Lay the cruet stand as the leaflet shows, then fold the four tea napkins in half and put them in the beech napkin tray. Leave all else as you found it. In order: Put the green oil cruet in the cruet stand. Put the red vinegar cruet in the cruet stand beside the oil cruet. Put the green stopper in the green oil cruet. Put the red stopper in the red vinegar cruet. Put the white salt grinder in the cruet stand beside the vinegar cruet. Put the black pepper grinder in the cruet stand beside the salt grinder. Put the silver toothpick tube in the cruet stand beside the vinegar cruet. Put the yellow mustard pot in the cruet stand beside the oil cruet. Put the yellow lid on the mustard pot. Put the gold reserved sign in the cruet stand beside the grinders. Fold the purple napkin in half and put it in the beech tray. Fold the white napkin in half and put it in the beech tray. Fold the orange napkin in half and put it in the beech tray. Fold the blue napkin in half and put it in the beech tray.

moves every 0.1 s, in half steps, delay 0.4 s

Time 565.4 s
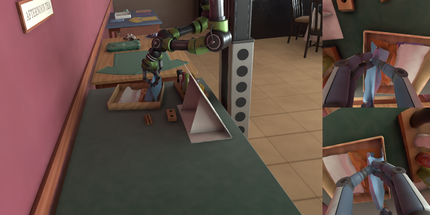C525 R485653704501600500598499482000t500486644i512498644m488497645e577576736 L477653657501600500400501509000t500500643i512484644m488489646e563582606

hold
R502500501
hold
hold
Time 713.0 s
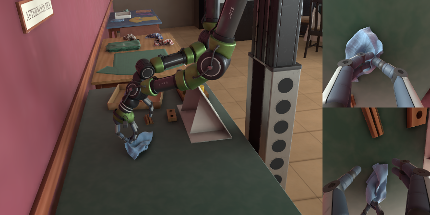C525 R466661581514599499599486492070t500456645i512543647m488543647e556583605 L452667536500600500400500491000t500500643i512487646m488481645e544579505

L528448510
L526448510499500502500
L526448512499500502500
L526448512499500504500
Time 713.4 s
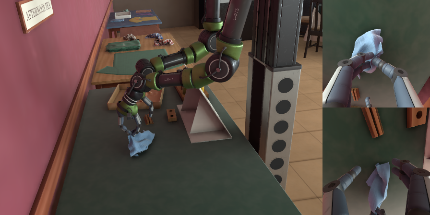C525 R466661581514599499599486492070t500456645i512543647m488543647e556583605 L456660538498600500400498491000t500500643i512487646m488481645e549581504

L527448514
L527448514
L527448514501500502500
L525448514
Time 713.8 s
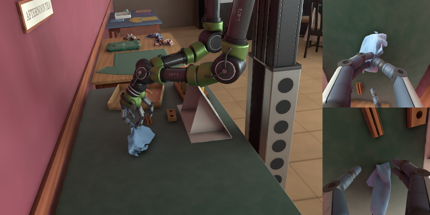C525 R466661581514599499599486492070t500456645i512543647m488543647e556583605 L460651540496600499400496491000t500500643i512487646m488481645e555582501

L525448514501500502500
L525448514499500502500
L525448514
L523446515499500502500
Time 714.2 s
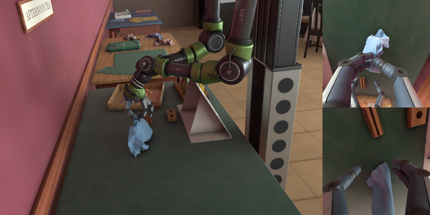C525 R466661581514599499599486492070t500456645i512543647m488543647e556583605 L464642542495600500401495491000t500500643i512487646m488481645e559582500

L521448513
L520446510
L518446509499500502500
L516446509
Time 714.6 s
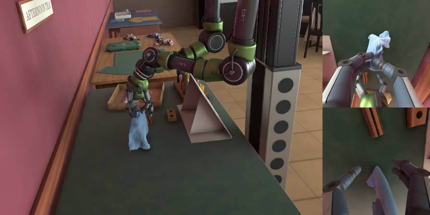C525 R466661580514599499599486492070t500456645i512543647m488543647e556583605 L468634544494600499401494491000t500500643i512487646m488481645e561583499

L516446509
L515446506
L515444506
L513444506
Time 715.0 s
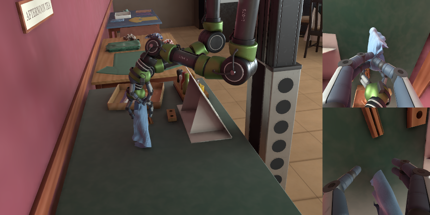C525 R466661581514599499599486492070t500456645i512543647m488543647e556583605 L470627546493600499401493491000t500500643i512487646m488481645e562583498

L512444508
L513446506499500502500
L511448505
L510452503
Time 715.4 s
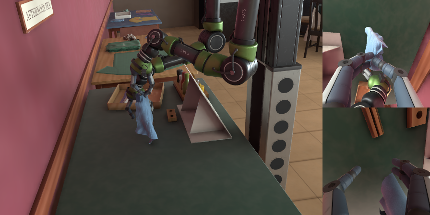C525 R466661581514599499599486492070t500456645i512543647m488543647e556583605 L472618547492600499401492491000t500500643i512487646m488481645e562583499

L508460502
L506468502
L504480501
hold
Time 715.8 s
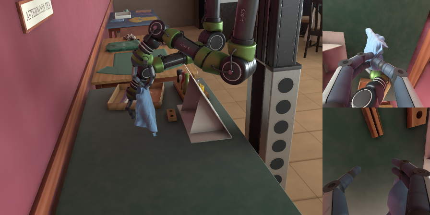C525 R466661581514599499599486492070t500456645i512543647m488543647e556583605 L474610548491600499401491491000t500500643i512487646m488481645e561583500

hold
hold
hold
hold
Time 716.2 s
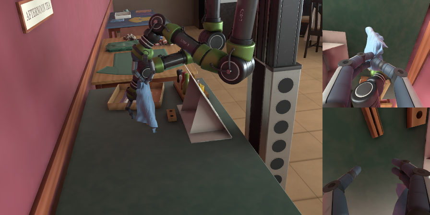C525 R466661581514599499599486492070t500456645i512543647m488543647e556583605 L474605549491600499401491491000t500500643i512487646m488481645e560582501

hold
hold
hold
hold
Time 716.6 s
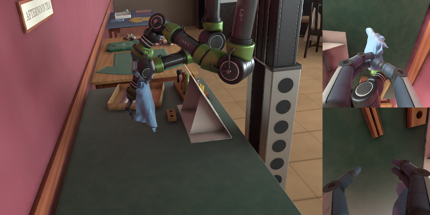C525 R466661581514599499599486492070t500456645i512543647m488543647e556583605 L474605549491600499401491491000t500500643i512487646m488481645e560582501

hold
hold
hold
hold
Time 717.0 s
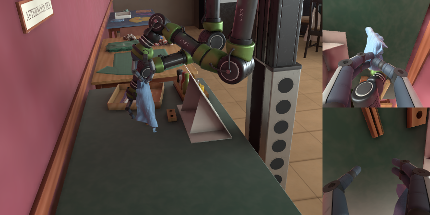C525 R466661581514599499599486492070t500456645i512543647m488543647e556583605 L474605549491600499401491491000t500500643i512487646m488481645e560582501

hold
hold
hold
hold
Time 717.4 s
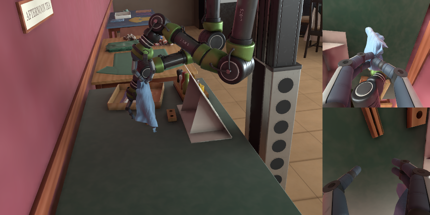C525 R466661581514599499599486492070t500456645i512543647m488543647e556583605 L474605549491600499401491491000t500500643i512487646m488481645e560582501

hold
hold
hold
hold
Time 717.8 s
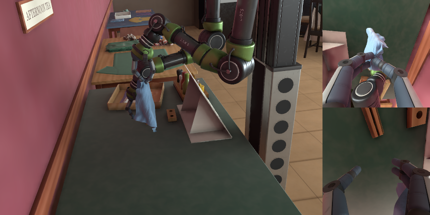C525 R466661581514599499599486492070t500456645i512543647m488543647e556583605 L474605549491600499401491491000t500500643i512487646m488481645e560582501

hold
hold
hold
hold
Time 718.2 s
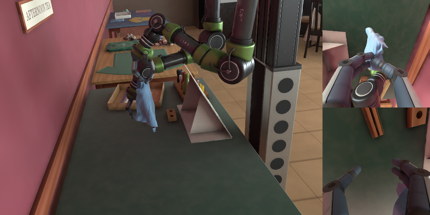C525 R466661581514599499599486492070t500456645i512543647m488543647e556583605 L474605549491600499401491491000t500500643i512487646m488481645e560582501

R500498506500502500500 L502498507
R497498512500506500500 L502500515
R493496523500510500500 L501500525
R492492533500514500500 L499502533
R492490541500518500500 L499502539
R491490545500520500500 L498504543
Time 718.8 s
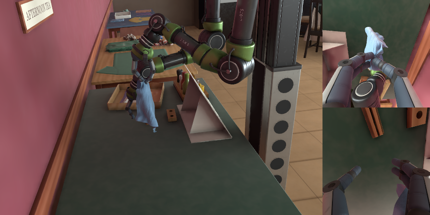C525 R466661581514599498599486491070t500456645i512543647m488543647e556583605 L474605549491600499401491491000t500500643i512487646m488481645e559582501

R491490545502522501500 L500506544
R491490543502520501500 L498510541
R494492536502516501500 L500512535
R496494526502512501500 L500516529
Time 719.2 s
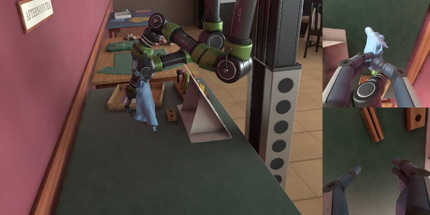C525 R464660586514599497598486484070t500456645i512543647m488543647e556583605 L474605554491600499401491491000t500500643i512487646m488481645e557582504

R498496514 L500514523
L500514515
L503516503
R502498501500500500500 L505524491
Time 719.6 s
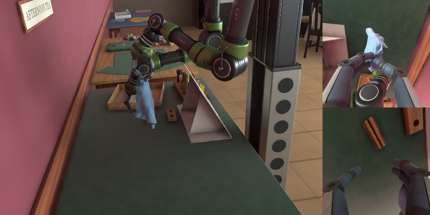C525 R463659592514599496596486474070t500456645i512543647m488543647e555583605 L473607560492600499401491491000t500500643i512487646m488481645e555581506

L508534479
R502498499 L509542469501500498500
L509550463
L511556457501500496500
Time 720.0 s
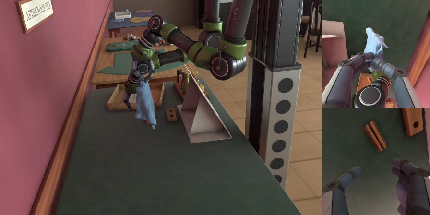C525 R462659594513599496595486471070t500456645i512543647m488543647e555583604 L473609563492600499401491491000t500500643i512487646m488481645e554581508

L512558453
L513558450501500496500
L513556448
L514554446501498496500
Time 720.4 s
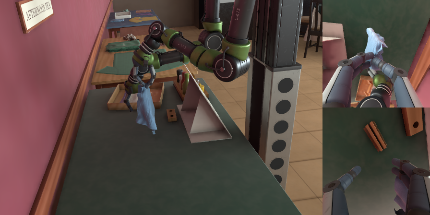C525 R462659594513599496595486471070t500456645i512543647m488543647e555583604 L474616559492600499401492491000t500500643i512487646m488481645e557582504

R501498496 L514554446
R502498492500498500500 L514552446501498496500
R502500486500496500500 L515552444
R502500480499494502500 L513550443499498496500
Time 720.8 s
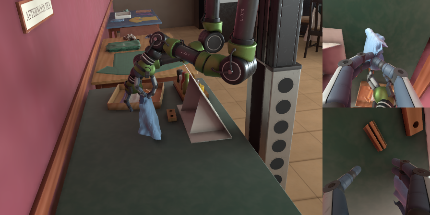C525 R462659594513599496595486471070t500456645i512543647m488543647e555583604 L475625552494600499401494491000t500500643i512487646m488481645e562583499

R502502471499492502500 L513550441
R502502465499492502500 L513550443499496496500
R504502459500490500500 L515552442
R502502457499488502500 L515550442501496496500
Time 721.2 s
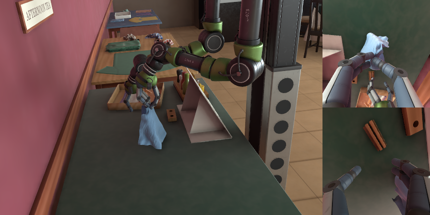C525 R463659593514599496595486472070t500456645i512543647m488543647e555583604 L478635542497600500401497490000t500500643i512487646m488481645e568583494

R502502452499488502500 L515550442501496496500
R501502448499486502500 L515550444
R501502446501486502500 L513550443499494498500
R502502444501486502500 L515550444499494498500
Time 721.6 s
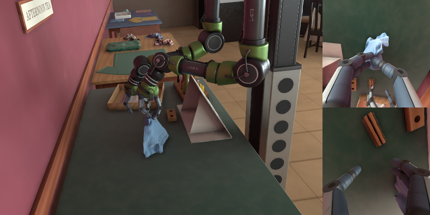C525 R463659588513599497596487476070t500456645i512543647m488543647e555583604 L479642534499600500401499488000t500500643i512487646m488481645e571583492

R504504445499486502500 L513548443499492496500
R504502445499486502500 L515548444501492496500
R503502447499486502500 L515548442499490496500
R502502451499488502500 L515548442499490498500
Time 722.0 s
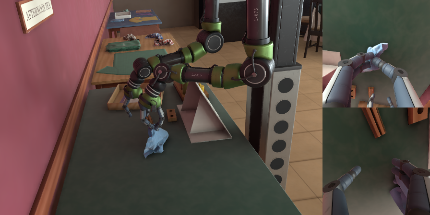C525 R462660580512599498598488483070t500456645i512543647m488543647e553583604 L481650525501600500401501487000t500500643i512487646m488481645e576582491

R501502454499488502500 L513548441499488498500
R502502459499490502500 L513548441499488498500
R503502463500490500500 L512544445499488498500
R503502470500492500500 L513542450499488498500
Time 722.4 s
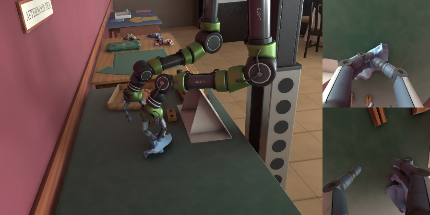C525 R463661571511599499599489492070t500456645i512543647m488543647e551583602 L484659515504600500402504481000t500500643i512487646m488481645e578582491

R502500478 L511534457499490498500
R503500484500496500500 L510528465501492498500
L507516477
hold
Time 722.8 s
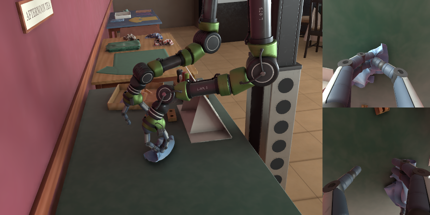C525 R463661565510599500599490497070t500456645i512543647m488543647e550583601 L485666507505600500403505476000t500500643i512486646m488481645e579582492

hold
L502500499498500499500
hold
hold
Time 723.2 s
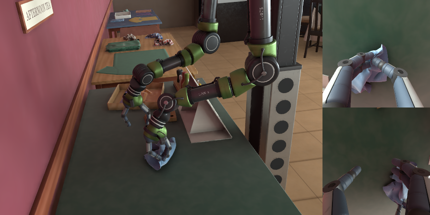C525 R463661561511599501599489500070t500456645i512543647m488543647e548582600 L487671501507600501405507471000t500499643i512486646m488481645e579582493

hold
hold
hold
L499500502
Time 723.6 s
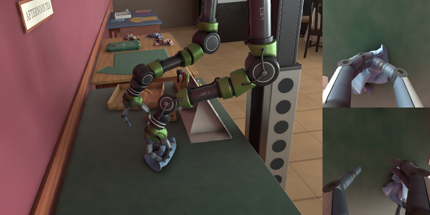C525 R463661561511599501599489500070t500456645i512543647m488543647e548582600 L487671500507600500405507471000t500499643i512486646m488482645e579582493

hold
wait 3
R510496495499498498500
R519494487499498496500
R531492474498496491500
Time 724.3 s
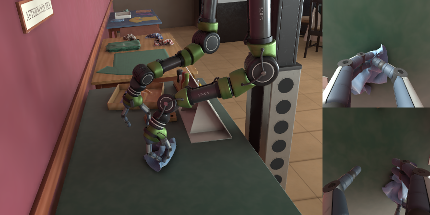C525 R463661561511599501599489500070t500456645i512543647m488543647e548582600 L486671500507600500405507471000t500499643i512486646m488482645e579582493

R538494463500496487500
R545496455501494484500
R550498450500494479500
R553500449500492479500
R553502449499494481500
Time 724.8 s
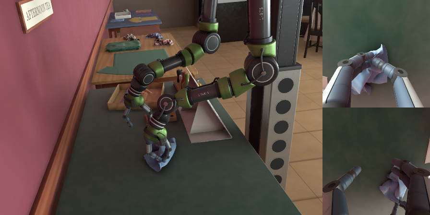C525 R467661558515599500599485502070t500456645i512543647m488543647e549582600 L486671500507600500405507471000t500499643i512486646m488482645e579582493

R552504451501494484500
R552506451500496485500
R550510452500496487500
R548512456499496489500
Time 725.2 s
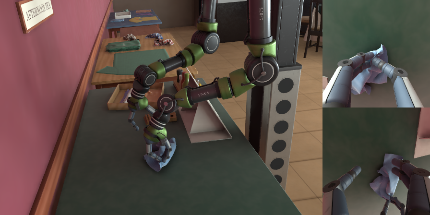C525 R474661551524597501597476505070t500456645i512543647m488543647e547582599 L486671500507600500405507471000t500499643i512486646m488482645e579582493

R543514459
R540512464500498494500
R531512472
R525514478499500496500
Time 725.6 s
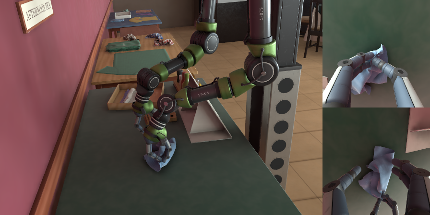C525 R482662543531595502595469507070t500456645i512543647m488543647e546582596 L486671500507600500405507471000t500499643i512486646m488482645e579582493

R519522485
R515530490
R511534497
R510532503
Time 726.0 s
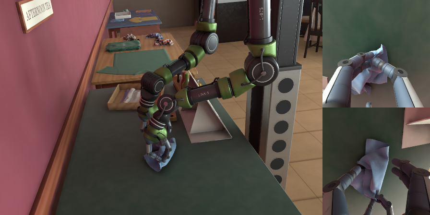C525 R488664537534594503593465508070t500456645i512543647m488543647e545582594 L486671500507600500405507471000t500499643i512486646m488482645e579582493

R506530508
R505530512
R504528516
R503526518
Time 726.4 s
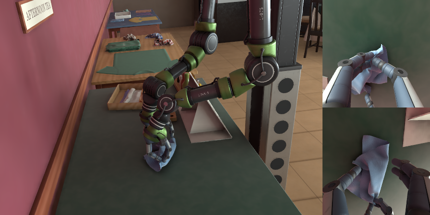C525 R490669536535594503593465508070t500456645i512543647m488543647e545581593 L486671500507600500405507471000t500499643i512486646m488482645e579582493

R502522515
R501518511
hold
R501506502
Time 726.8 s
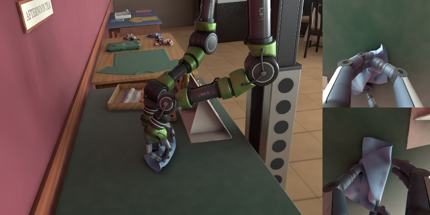C525 R491674538535593502593465508070t500456645i512543647m488543647e544581593 L486671500507600500405507471000t500499643i512486646m488482645e579582493

hold
hold
hold
R498502501t500499501 L499498502
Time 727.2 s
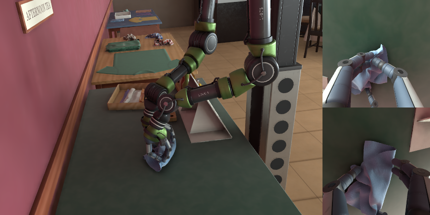C525 R490676539535594502593465508070t500456645i512543647m488543647e544581593 L486671500507600500405507471000t500499643i512486646m488482645e579582493

R491502502500498500500 L498498501
R484502504499498502500 L495498503
R478502504 L493498504
R472502504501500504500t500495500 L491500503
R470502504501500504500 L491500503
R468502503500500506500t500494500 L489500503
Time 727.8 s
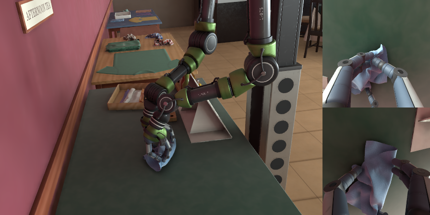C525 R490677539535594502593465509067t500459646i512543647m488543647e544581593 L486671500507600500405507471000t500499643i512486646m488482645e578582493

R468502503t500493500 L489498503
R468502503498500506500t500493500 L489498503
R470502504t500492500 L491498503
R470504504501500504500t500492500 L491498503
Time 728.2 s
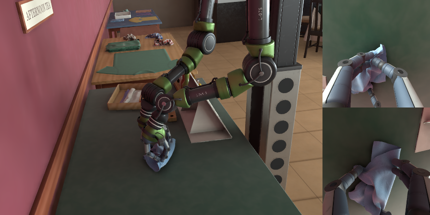C525 R485677540533594503594467509067t500459646i512543647m488543647e542581592 L485671501507600500405507471000t500499643i512486646m488482645e577582493

R470504504501500504500 L491498503
R468504503500500506500t500492500 L491498503
R468504503t500491500 L489500503
R468504503498502506500 L489500503
